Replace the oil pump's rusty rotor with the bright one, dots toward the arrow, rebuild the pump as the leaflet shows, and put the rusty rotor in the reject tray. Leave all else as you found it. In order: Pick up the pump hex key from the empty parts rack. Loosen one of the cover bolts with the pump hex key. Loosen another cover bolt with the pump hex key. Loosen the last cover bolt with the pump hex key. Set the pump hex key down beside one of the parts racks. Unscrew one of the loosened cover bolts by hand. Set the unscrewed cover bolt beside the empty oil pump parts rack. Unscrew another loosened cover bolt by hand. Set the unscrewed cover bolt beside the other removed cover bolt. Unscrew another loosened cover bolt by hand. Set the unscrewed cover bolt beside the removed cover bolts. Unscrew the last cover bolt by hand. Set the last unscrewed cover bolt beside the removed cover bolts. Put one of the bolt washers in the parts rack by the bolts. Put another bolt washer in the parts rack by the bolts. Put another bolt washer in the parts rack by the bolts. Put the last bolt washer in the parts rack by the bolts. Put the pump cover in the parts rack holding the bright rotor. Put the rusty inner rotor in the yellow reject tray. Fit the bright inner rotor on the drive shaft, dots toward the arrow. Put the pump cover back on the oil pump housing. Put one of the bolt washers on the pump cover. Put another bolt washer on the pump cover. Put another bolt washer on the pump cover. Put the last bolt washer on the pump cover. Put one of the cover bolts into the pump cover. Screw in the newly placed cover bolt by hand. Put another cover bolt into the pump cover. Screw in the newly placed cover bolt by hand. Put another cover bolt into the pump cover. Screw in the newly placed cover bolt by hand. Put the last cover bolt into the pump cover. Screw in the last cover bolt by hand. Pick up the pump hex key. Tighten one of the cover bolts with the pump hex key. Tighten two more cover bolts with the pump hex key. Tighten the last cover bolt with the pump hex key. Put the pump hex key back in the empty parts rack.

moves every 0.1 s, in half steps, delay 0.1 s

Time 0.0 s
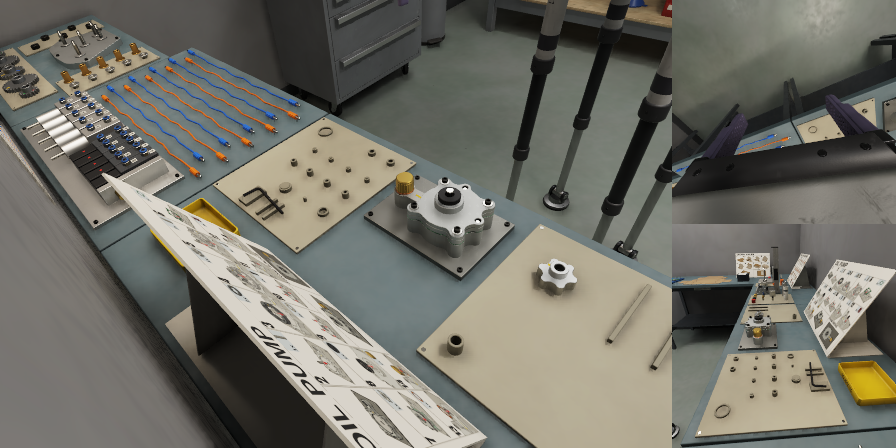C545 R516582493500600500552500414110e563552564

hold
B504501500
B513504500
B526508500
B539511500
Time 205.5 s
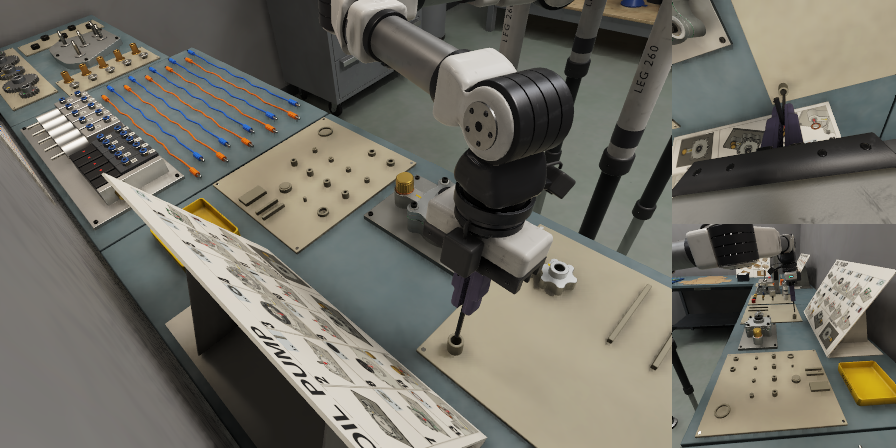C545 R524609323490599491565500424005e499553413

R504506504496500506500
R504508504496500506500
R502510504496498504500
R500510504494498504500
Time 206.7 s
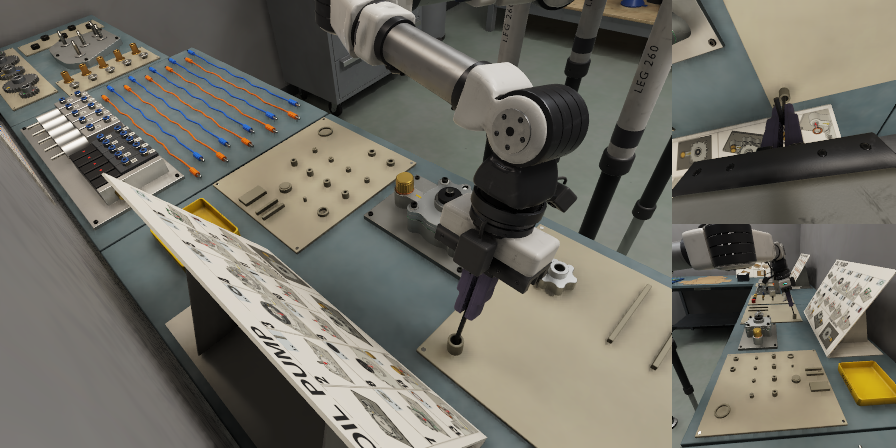C545 R526616324479596482566500425005e498553416

R500510500496500504500
R498508500
R498508502498500502500
R500508502
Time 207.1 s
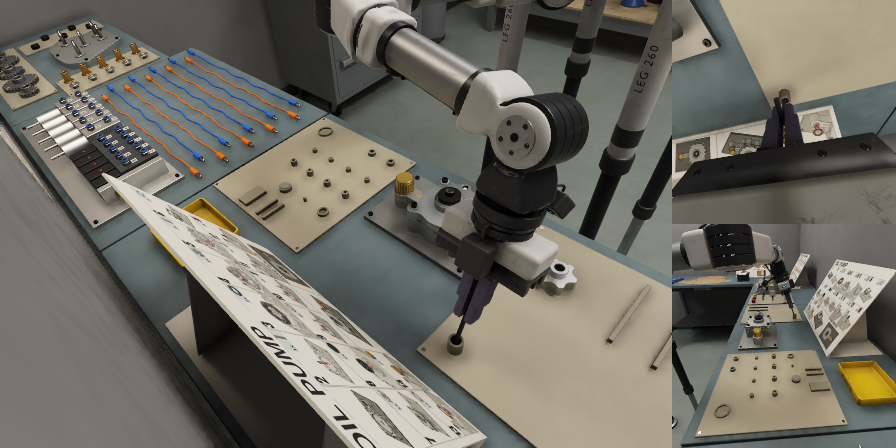C545 R525618324476595479566500425005e498554416

R500506500
R500498500
hold
hold
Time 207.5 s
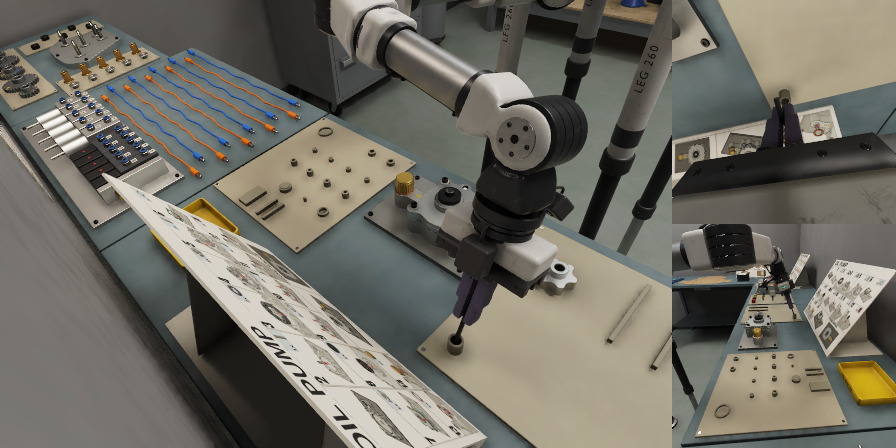C545 R525618324476595479566500425005e497554417

hold
hold
hold
R502502502500500500518
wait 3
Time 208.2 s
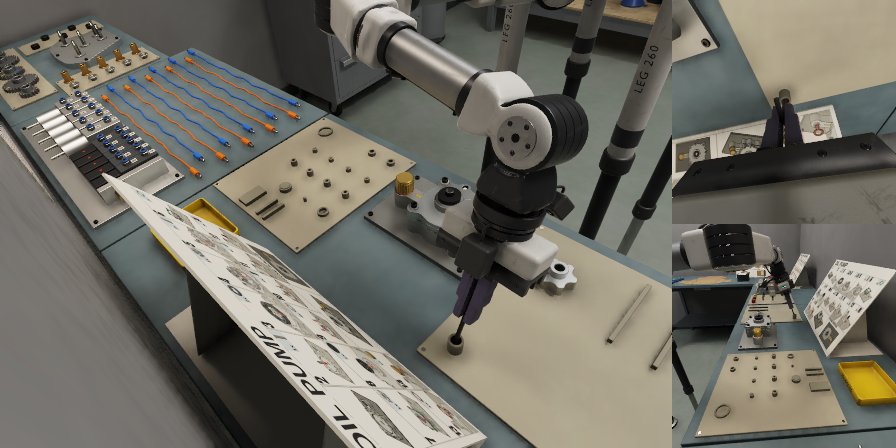C545 R525618324475594478566500425005e497554417

R500500500
hold
hold
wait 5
R504482504
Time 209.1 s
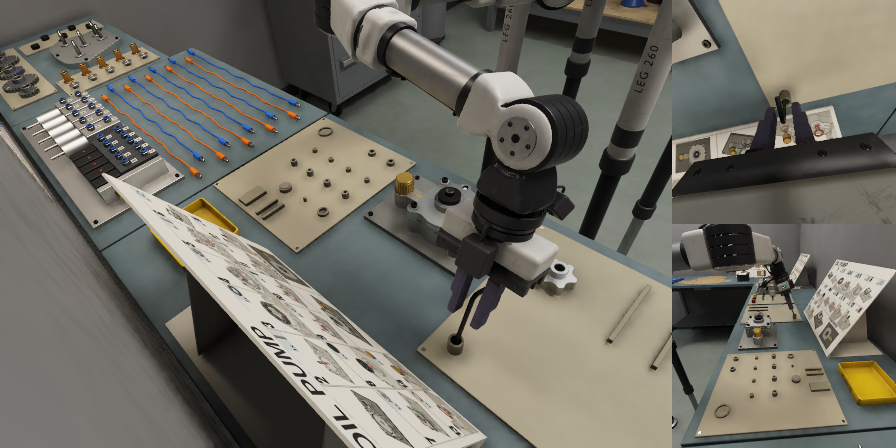C545 R526618325476595479566500425023e497554417

R508464510
R513448514500504500500
R515444517500508498500
R513462524502516496500
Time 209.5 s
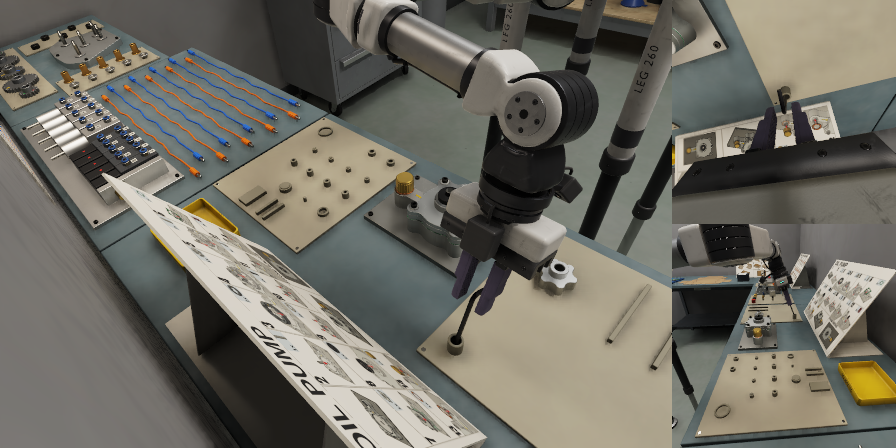C545 R527611326475595479565500424023e498550418

R505486528504526494500
R503498528504532492500
R503502528502534492500
R501502530502534492500
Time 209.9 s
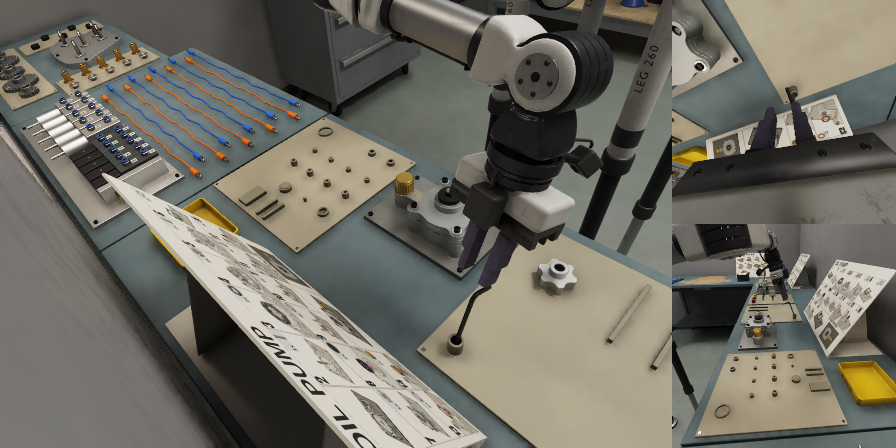C545 R529606332477596485551499414023e498547419

R501502532504532490500
R501504532504532490500
R501504532504534492500
R501502530504534492500
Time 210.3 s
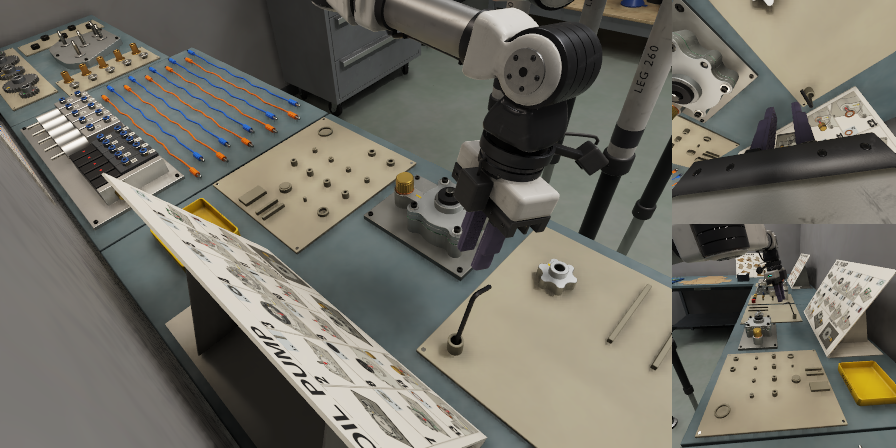C545 R529607339480598492528498404023e496548422

R503502530502532492500
R503502530502532492500e493512518
R501502530504532492500
R501504528504534492500
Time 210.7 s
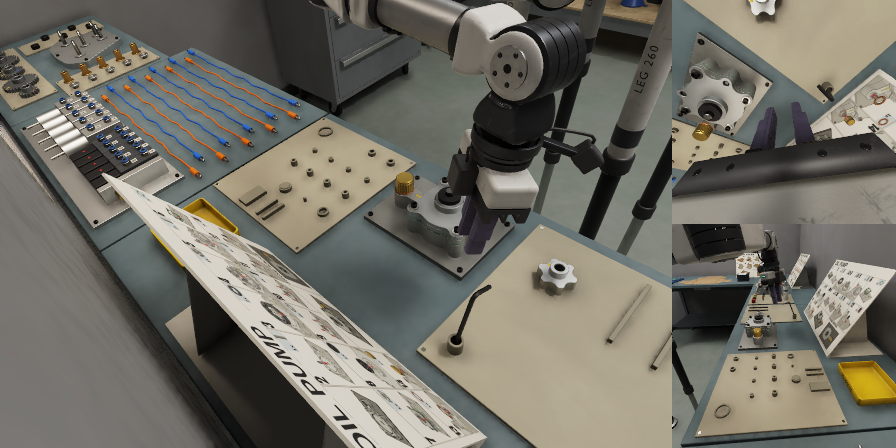C545 R530607345485599498503498400023e495549426

R501504526502534492500
R501508522500534494500
R501512518498532494500
R501514518498532494500
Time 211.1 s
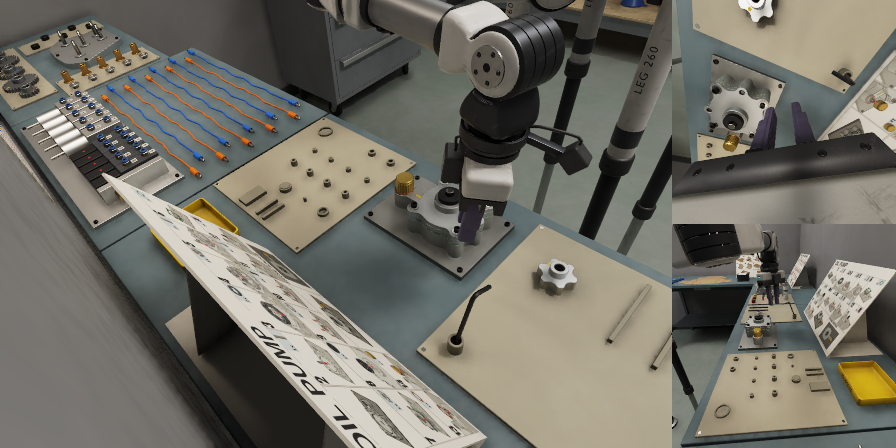C545 R530608351490600502477500403023e494550430

R501512520498534496500
R501512518498534496500
R501512518498534496500
R501512518498534494500
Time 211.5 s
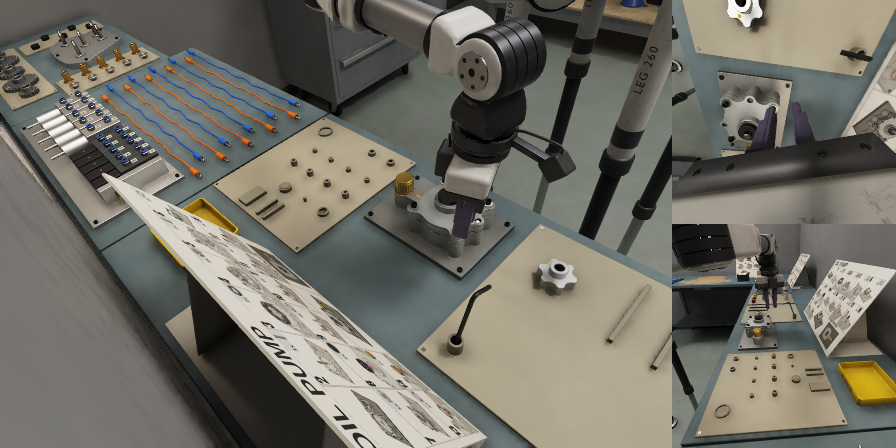C545 R530611355495600502453499412023e492552435

R501512518498532494500
R499512516498530496500
R499510514498526498500
R500506512498520498500
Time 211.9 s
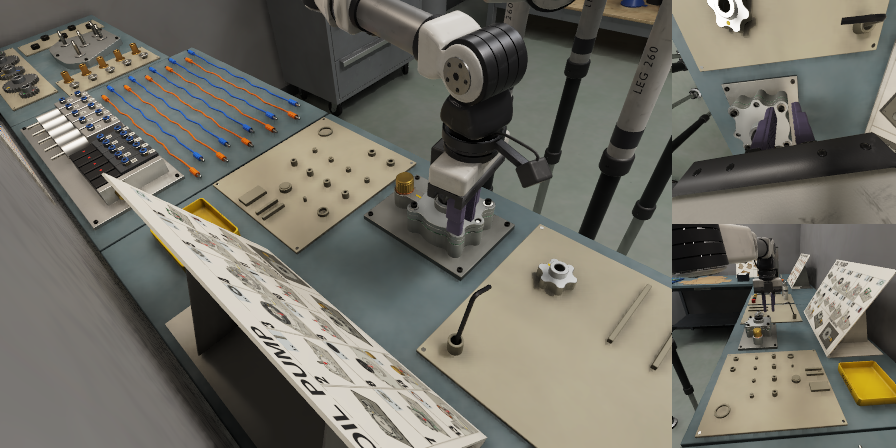C545 R530614359499600501433500426023e491553440

R500504508498514498500
R500502504500508498500
hold
hold
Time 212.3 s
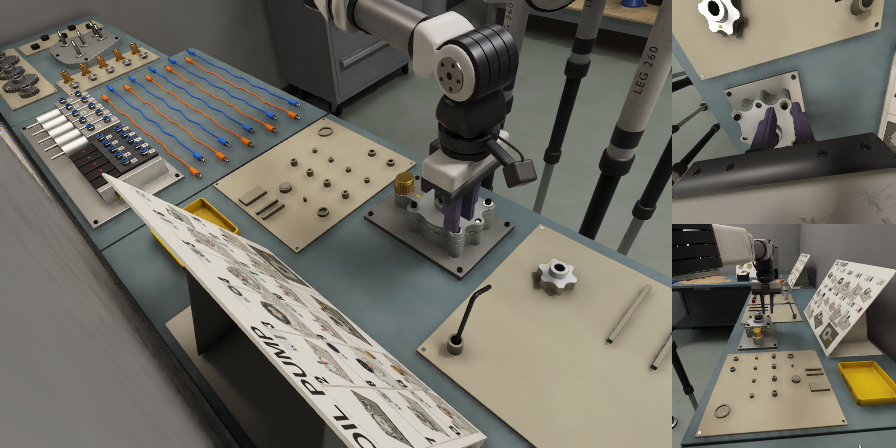C545 R530615361500600500425500434023e491554442

R500506500500500500495
R500510500
R500514498
R498514498500500500505
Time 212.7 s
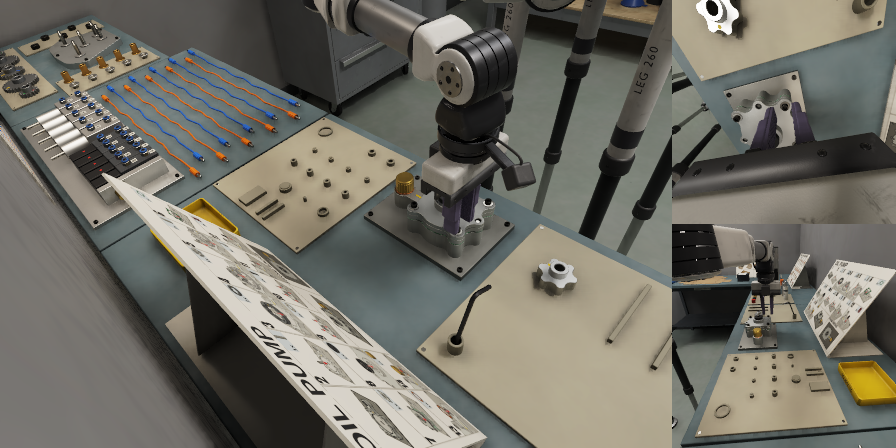C545 R530616361500600500425501434023e491554442

R498514500
R498510500
hold
R500502500
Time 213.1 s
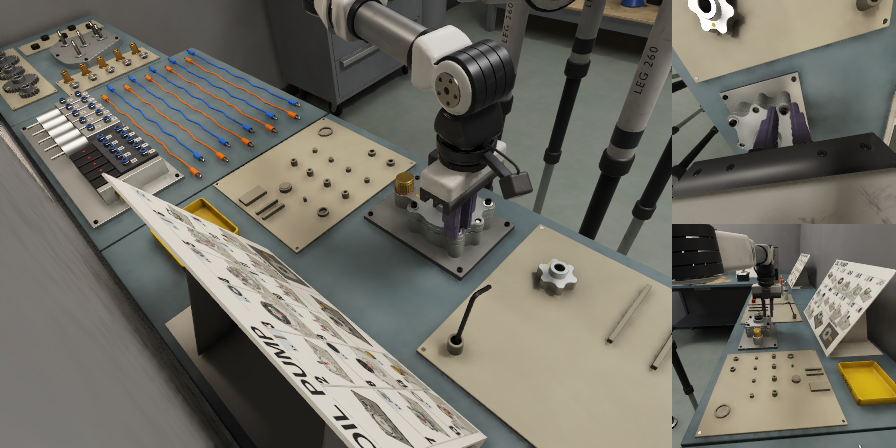C545 R530619360500600500425501434018e491556442

hold
hold
R500500500500498500495
hold
R500500500500500500500
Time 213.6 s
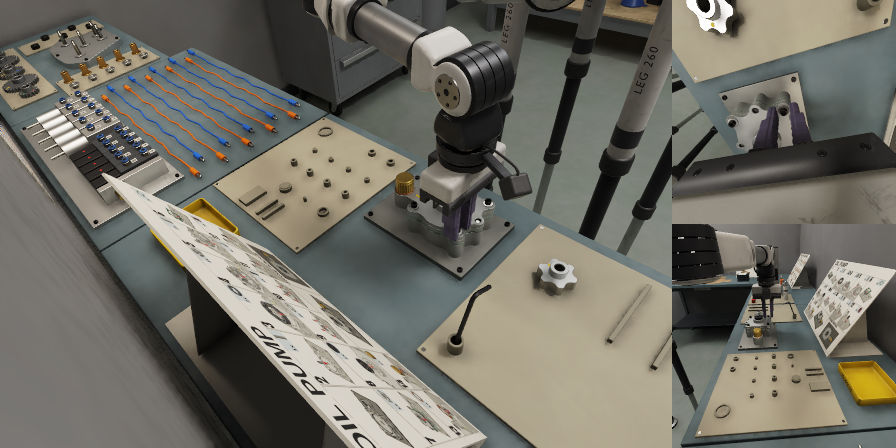C545 R530619360500600500425501434018e491556442

hold
R500500500500500500495
R500500500500500500496
R500500500500500500497
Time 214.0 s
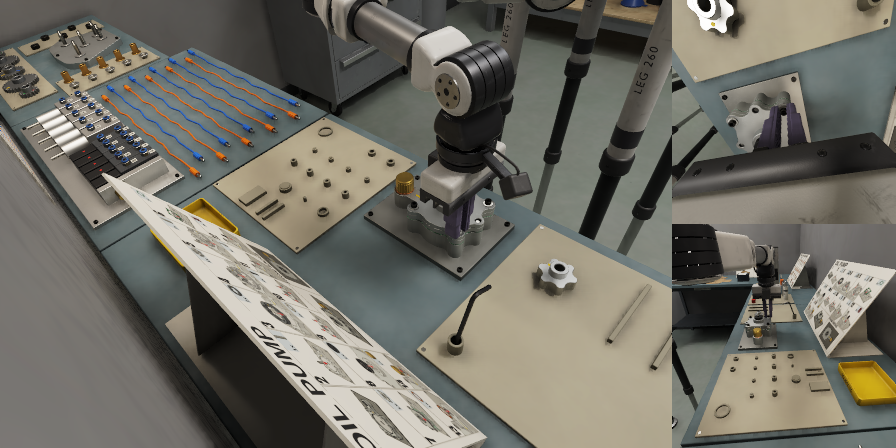C545 R530619360500600500425500434010e491556442

hold
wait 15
R500500498500494500500
R500500498500480500500
R500500500500472500500
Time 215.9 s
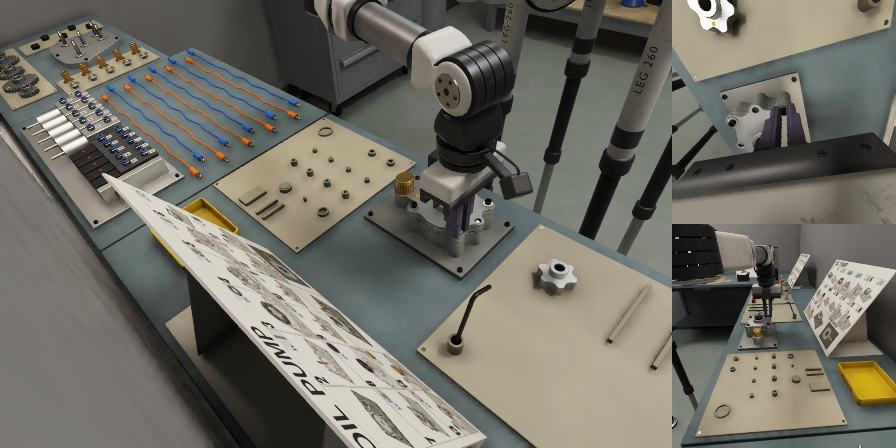C545 R530619360500600501426501433009e491556442

R500500500500470500500
R500500500500470500500
R500500500500468500497
R500500500500468500500
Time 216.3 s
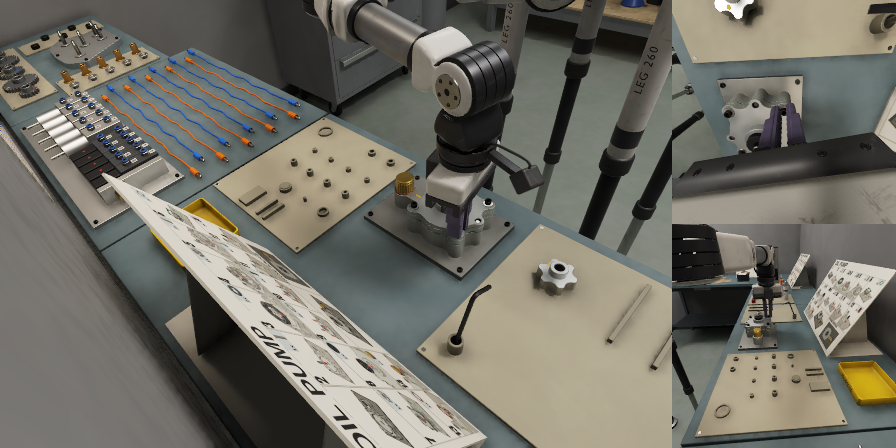C545 R530619360500600501443501418009e491556442

R500500500500470500500
R500498500500470500500
R500498500500470500500
R500498500500470500500
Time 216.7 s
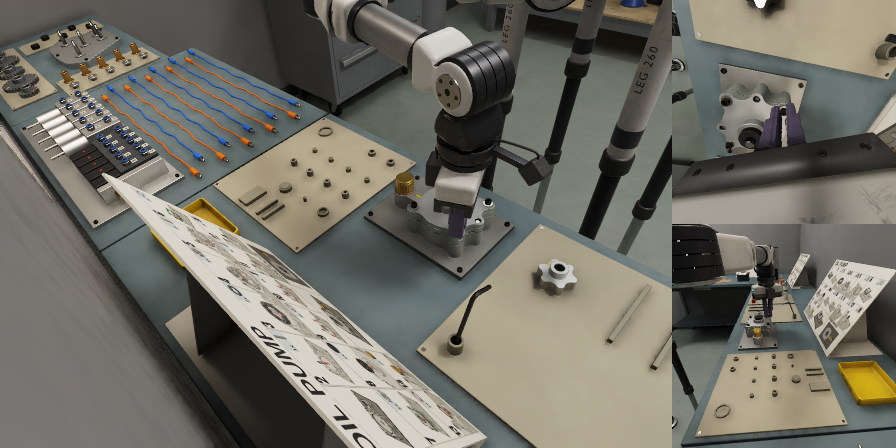C545 R530619360500600501463501407009e491557442

R500498500500468500500
R500498500500468500500
R500498500500470500500
R500498500500470500500
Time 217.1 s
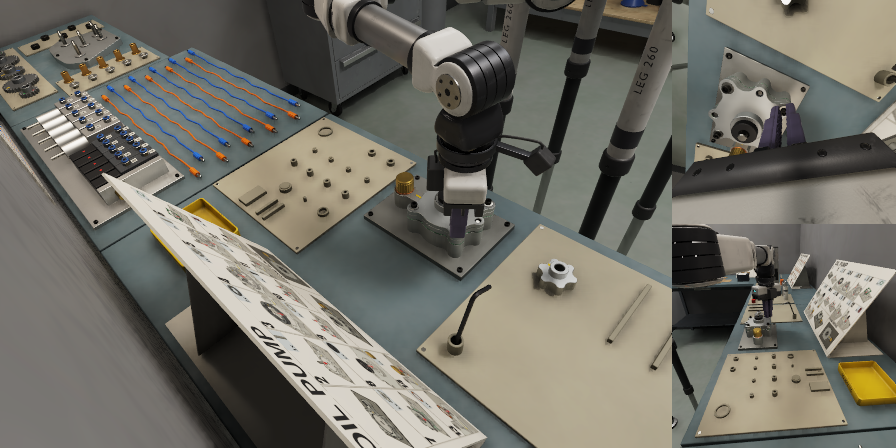C545 R530619360500600501486501401009e491557442

R500498500500470500500
R500498500500470500500
R500498500500470500500
R500498500500476500500
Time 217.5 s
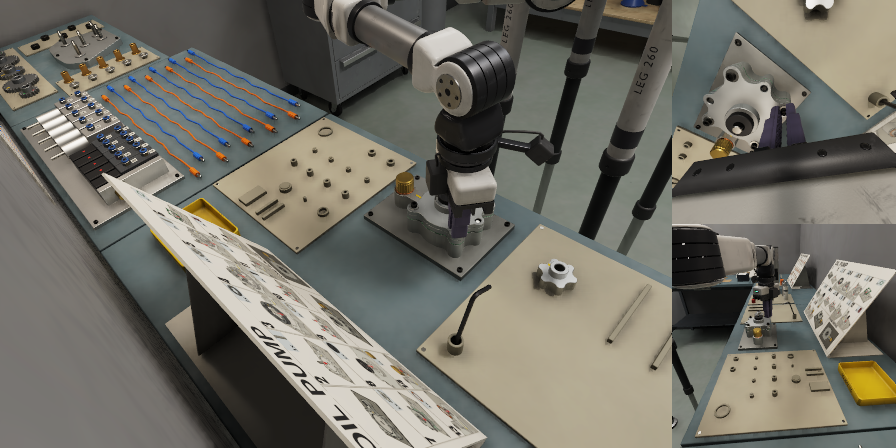C545 R530619360500600501509501400009e491557442

R500498500500488500500
hold
hold
R502498500500486500500
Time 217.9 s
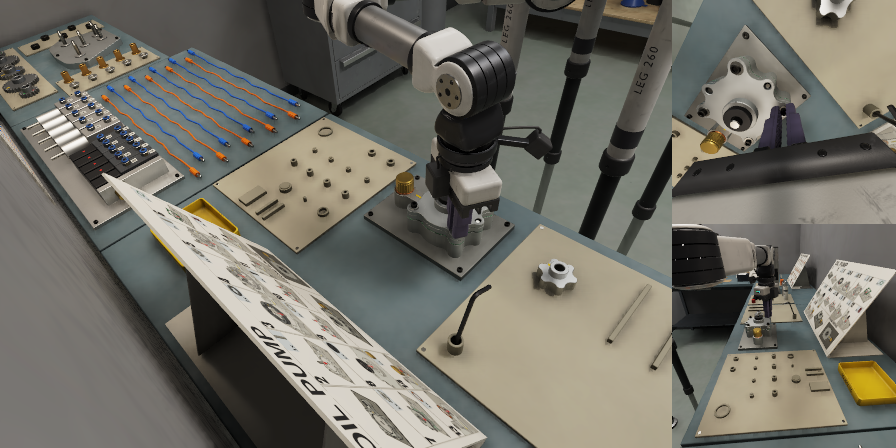C545 R530619360500600501520501402009e491558442

R502498500500462500500
R502498500500444498500
R502498500500438498500
R500498500500438500500
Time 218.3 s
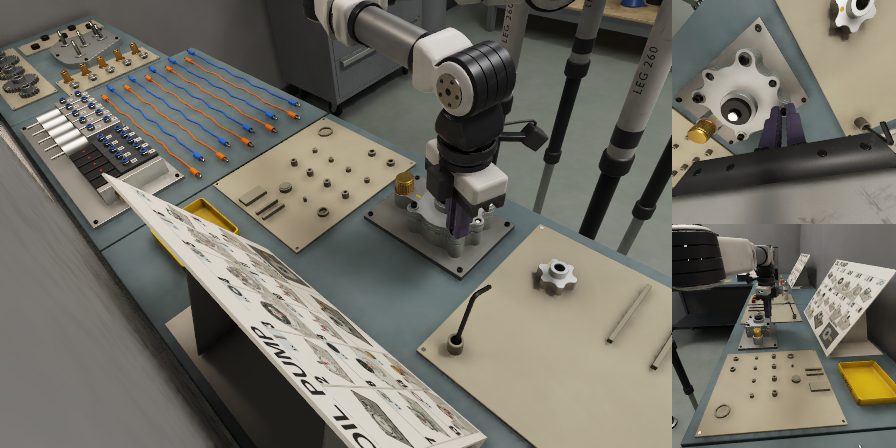C545 R530619360500600501543501410009e491558442

R500498500500440500500
R500498500500440500500
R502498500500438500500
R502498500500438500500
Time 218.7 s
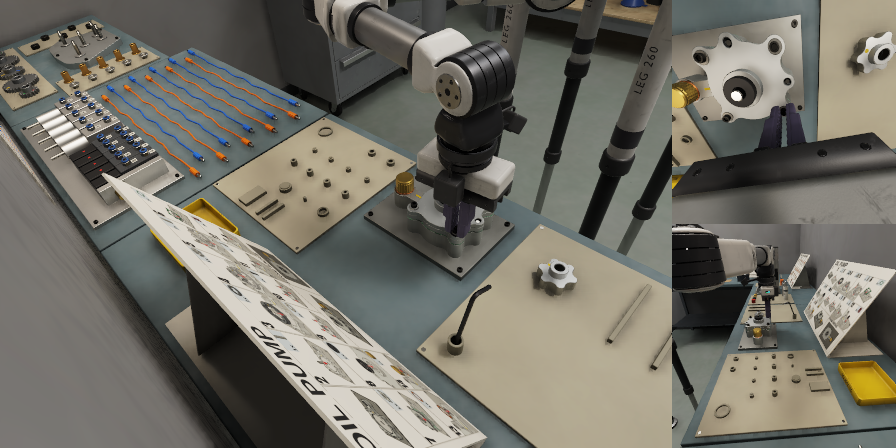C545 R530619361500600500579501439009e491559442

R502498500500438498500
R500498502500438498500
R500498502500440500500
R500498502500454500500
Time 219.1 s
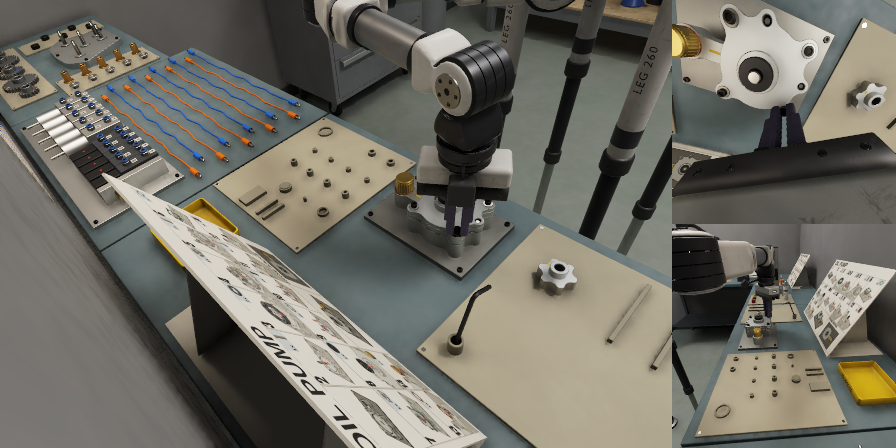C545 R530619361500600500598500481009e490560442

R500498500500478500500
R500498500500494500500
hold
hold
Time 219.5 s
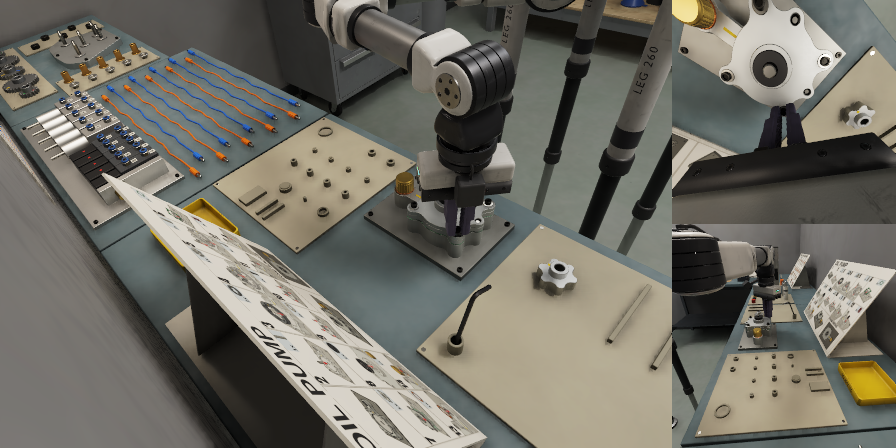C545 R530619361500600500600500503009e490560442

R500500500
R500498500
hold
hold
R500500500
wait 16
R500500500500500500508
hold
hold
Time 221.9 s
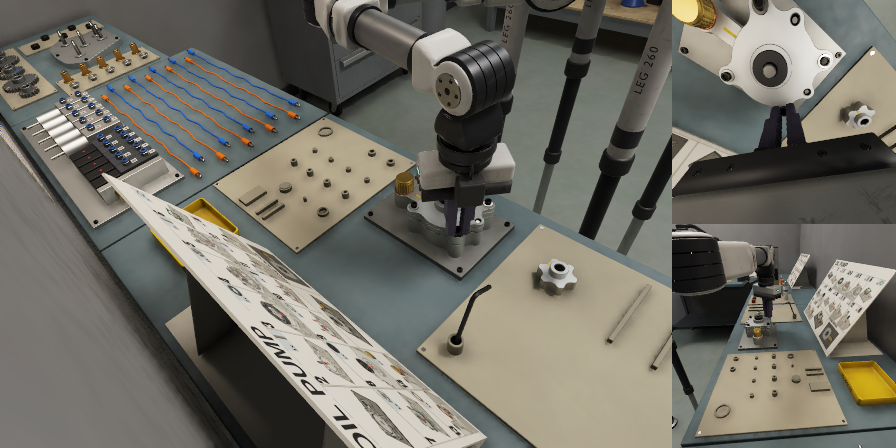C545 R530619361500600500600500502009e490560442

hold
hold
hold
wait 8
R500500500500514500500
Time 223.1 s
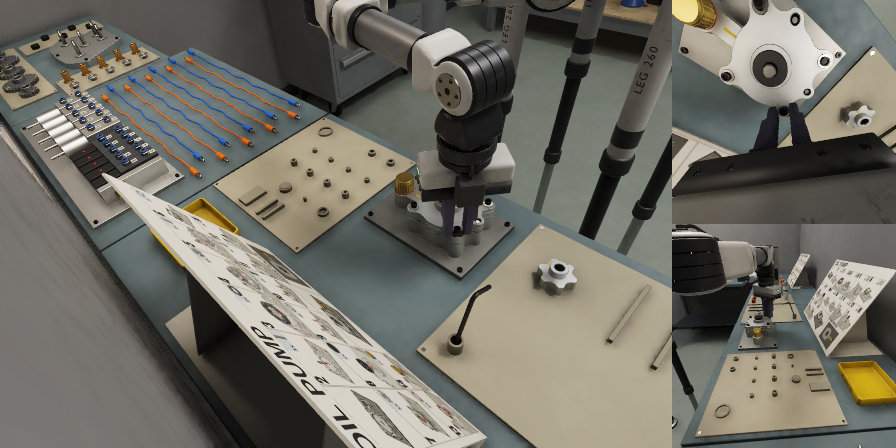C545 R530619361500600500600500502017e490560442

R500500500500538500500
R500500500500556500500
R500500500500562500500
R500500500500562500500
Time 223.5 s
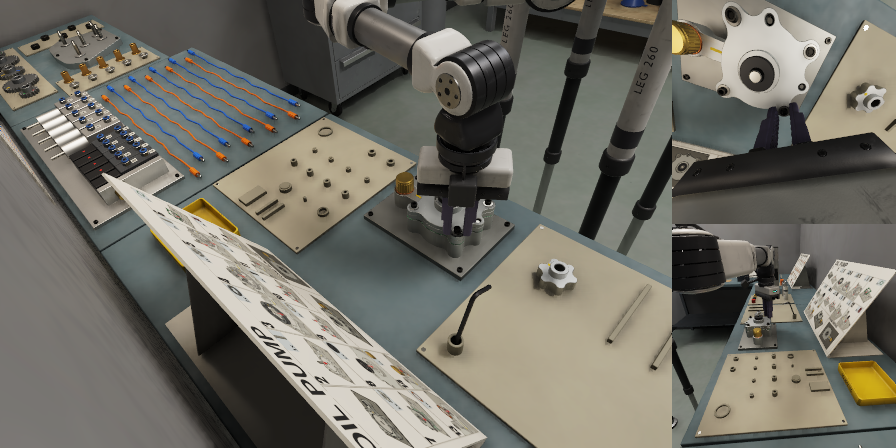C545 R530619361500600500596500472017e490559442

R500500500500560500500
R500500500500560500500
R500500500500562500500
R500500500500562500500
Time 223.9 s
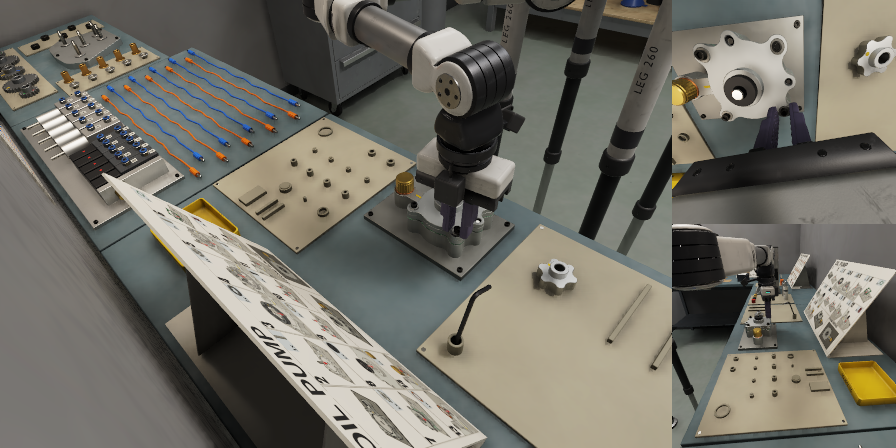C545 R530619361500600500573500432017e491558442

R500500500500560500500
R500500500500560500500
R500500500500562500500
R500500500500562500500
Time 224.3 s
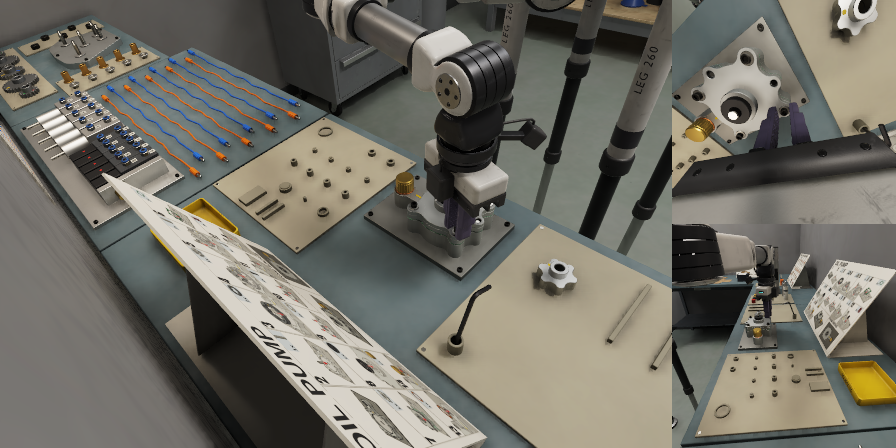C545 R530619360500600500535500406017e491557442

R500500500500560500500
R500500500500560500500
R500500500500562500500
R500500500500562500500
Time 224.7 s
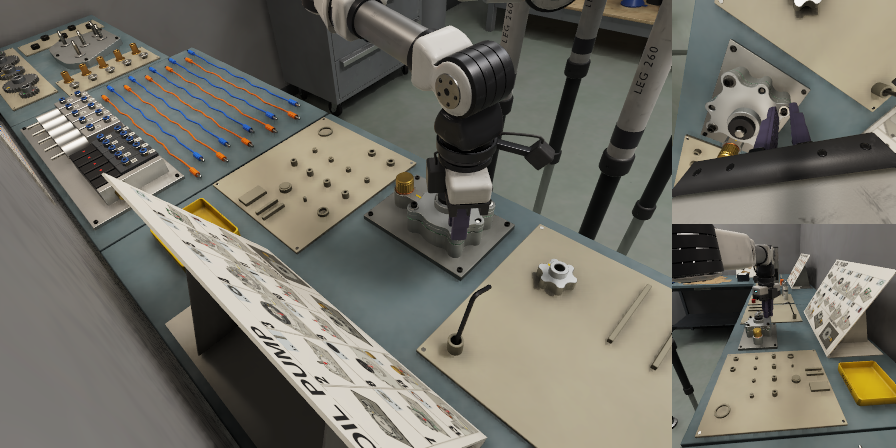C545 R530619360500600500489500401017e491555442

R500500500500560500500
R500500500500560500500
R500500500500562500500
R500500500500562500500
